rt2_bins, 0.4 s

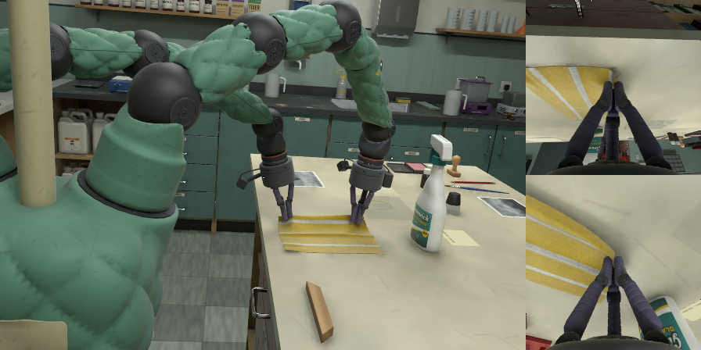R 426 -635 31, 3 9 -100, 87 -50 -1, 4. L 431 -452 31, 4 -27 -96, 87 48 -10, 4. Camera -775 -280 498, 95 -8 -29, -6 -100 7

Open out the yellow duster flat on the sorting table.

0 130 127 126 128 128 128 252 131 127 126 128 128 128 255
